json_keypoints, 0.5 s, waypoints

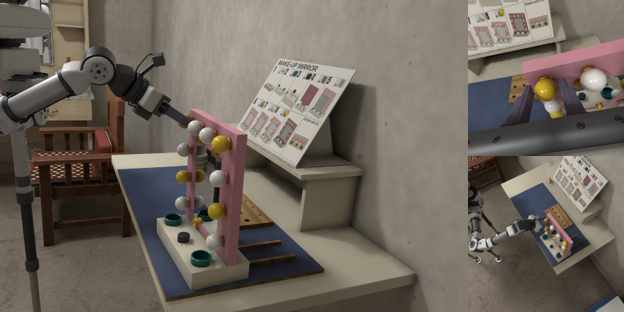R 765 -258 307, 75 40 -53, 47 -88 0, 41. Base. Camera 909 -1170 501, -2 96 -28, 100 4 7
{"arm": {"points": [675.2, -305.8, 371.6, 750.2, -231.0, 307.4, 779.2, -285.2, 307.4]}, "base": [0.0, 0.0, 0.000]}

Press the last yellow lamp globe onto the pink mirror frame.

{"arm": {"points": [634.8, -327.2, 380.5, 703.9, -241.4, 316.2, 744.6, -317.7, 316.3]}, "base": [0.0, -0.1, 0.000]}
